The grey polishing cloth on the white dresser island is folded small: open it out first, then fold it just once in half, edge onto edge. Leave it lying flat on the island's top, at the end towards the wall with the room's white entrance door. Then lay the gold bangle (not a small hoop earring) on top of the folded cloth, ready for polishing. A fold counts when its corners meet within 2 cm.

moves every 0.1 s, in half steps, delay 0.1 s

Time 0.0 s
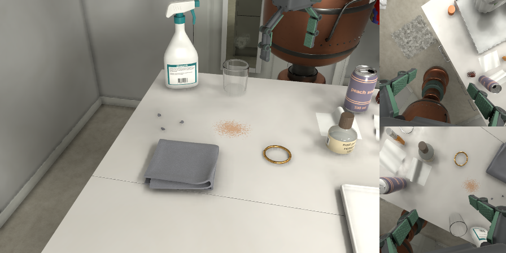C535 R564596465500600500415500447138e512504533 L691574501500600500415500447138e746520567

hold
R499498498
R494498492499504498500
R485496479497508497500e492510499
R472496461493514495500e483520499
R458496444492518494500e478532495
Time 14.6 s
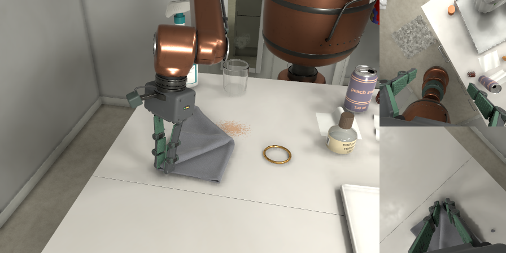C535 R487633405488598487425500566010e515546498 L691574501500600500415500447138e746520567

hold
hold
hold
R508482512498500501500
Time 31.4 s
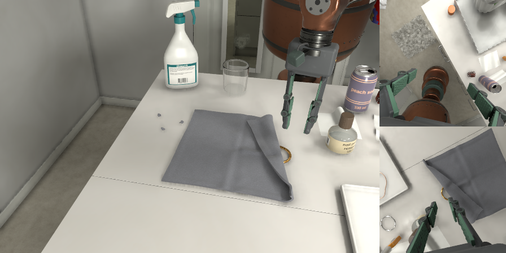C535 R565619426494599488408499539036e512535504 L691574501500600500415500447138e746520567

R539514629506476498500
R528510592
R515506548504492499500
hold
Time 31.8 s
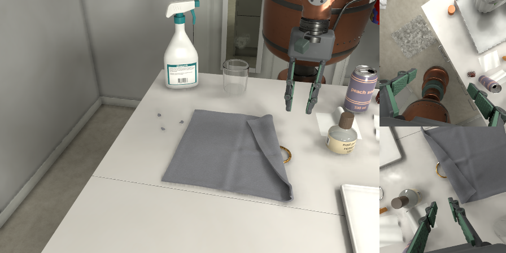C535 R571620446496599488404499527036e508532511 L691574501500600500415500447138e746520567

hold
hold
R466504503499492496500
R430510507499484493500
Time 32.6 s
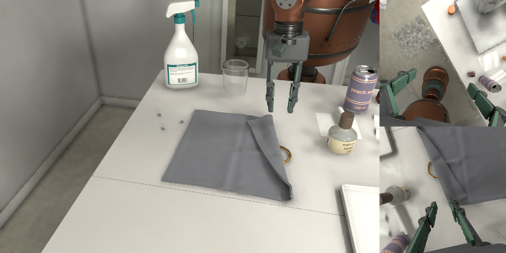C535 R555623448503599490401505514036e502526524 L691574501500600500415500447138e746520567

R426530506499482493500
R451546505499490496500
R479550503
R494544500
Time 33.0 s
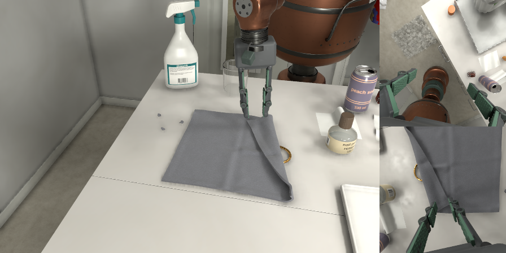C535 R542630449509599490401509505036e501525527 L691574501500600500415500447138e746520567

R500526500
R501510502498500501487
R504502502
R510500502500500500490
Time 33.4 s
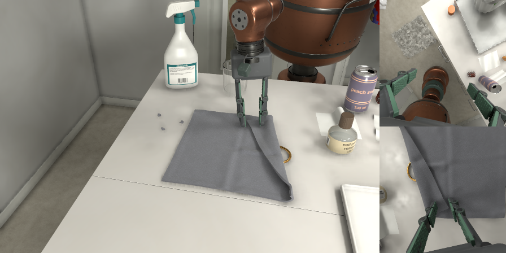C535 R542634448509599490401509504034e501526526 L691574501500600500415500447138e746520567

R514500501500500500490
R516500500500500500490
R516500500500500500490
R516502500500500500490
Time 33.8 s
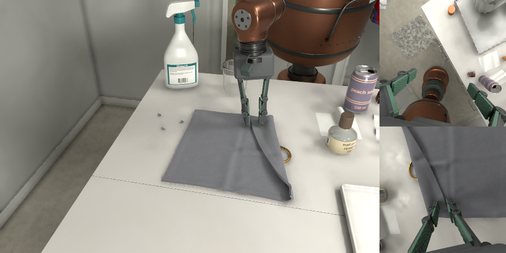C535 R545634449508599490401509505017e501526525 L691574501500600500415500447138e746520567

R510500499500500500492
R507500499500500500493
hold
R500500500500500500495
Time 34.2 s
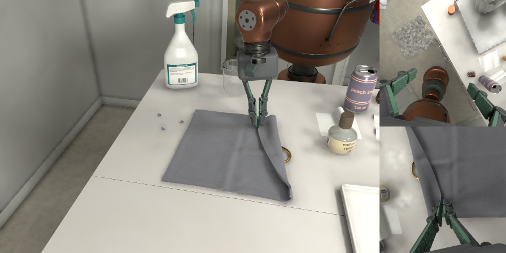C535 R546634448508599490401509505005e502526524 L691574501500600500415500447138e746520567

hold
hold
hold
hold
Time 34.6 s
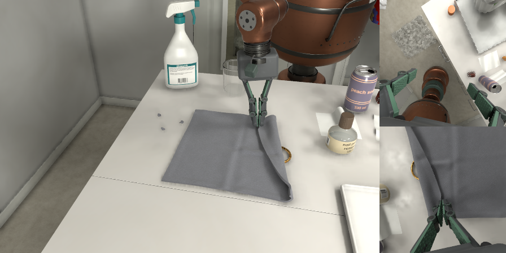C535 R546634448508599490401509505002e502526524 L691574501500600500415500447138e746520567

R514476501
R530454501500504503500
R554440499500506506500
R571446500502510509500
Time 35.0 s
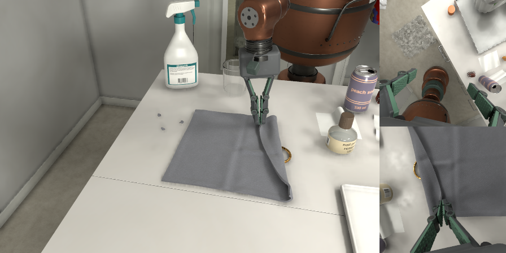C535 R550628448507599489400508506002e502526525 L691574501500600500415500447138e746520567

R587470500502512509500
R591496499502512512500
R584530500502510509500
R570548498500506506500
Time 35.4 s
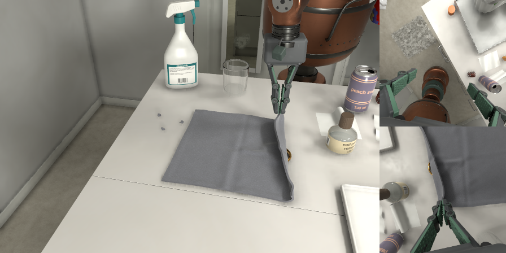C535 R565626448500600490401501513002e506530515 L691574501500600500415500447138e746520567

R545548501
R525534502
R510516502
R504506502500502500500
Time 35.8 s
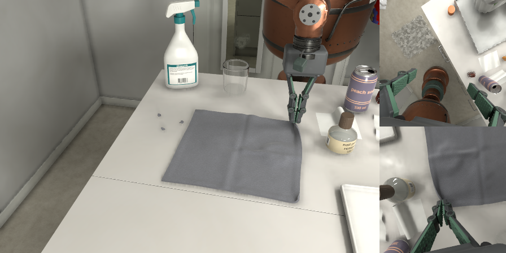C535 R571633448499599490401500514002e508534509 L691574501500600500415500447138e746520567

hold
R500500500
hold
R498498501500500500510
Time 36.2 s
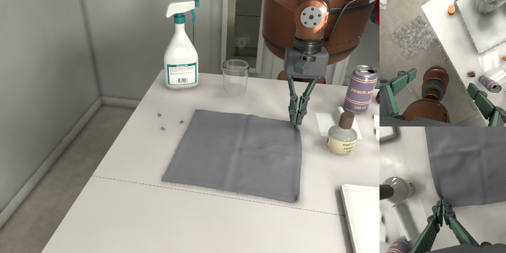C535 R571633448499599490401500515002e509534509 L691574501500600500415500447138e746520567

hold
R500494500500500500520
R501494502
R500488500500500500519
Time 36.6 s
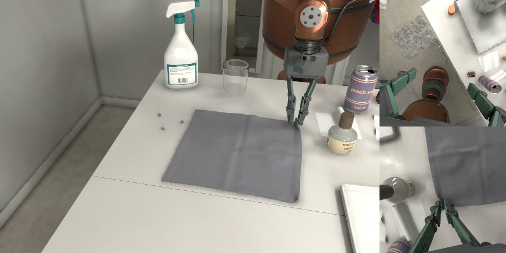C535 R571633448499600490401500515020e508534509 L691574501500600500415500447138e746520567

R501476502
R500458500500502500507
R502444499500512500500
R502444496500520500500
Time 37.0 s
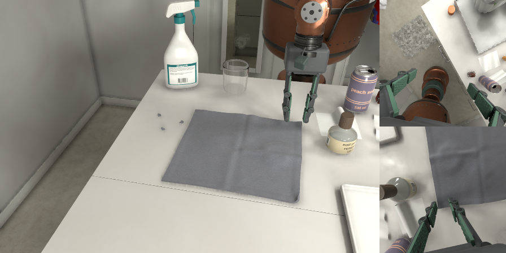C535 R571628448499599490401500515036e508533510 L691574501500600500415500447138e746520567

R502462496500520500500
hold
hold
hold
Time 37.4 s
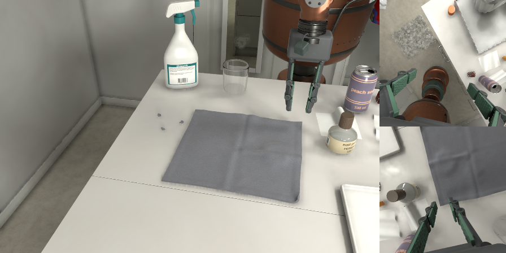C535 R571622447498599490403500525036e508532511 L691574501500600500415500447138e746520567

hold
R502524499
R503548497
R503564497
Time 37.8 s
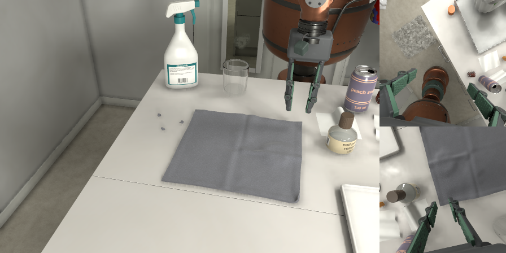C535 R572625447498599490403500525036e508533510 L691574501500600500415500447138e746520567

R503560497
R502546499
R501536502
R500522503
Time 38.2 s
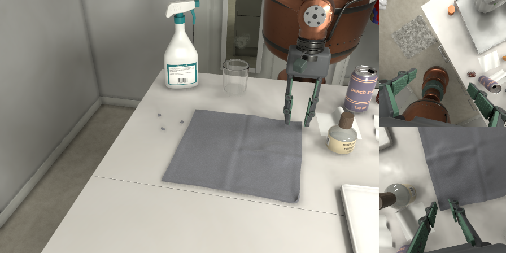C535 R572635446498600491403500525036e510536507 L691574501500600500415500447138e746520567

R500510500498500501488
hold
R500504500500500500490
R501506502500500500490
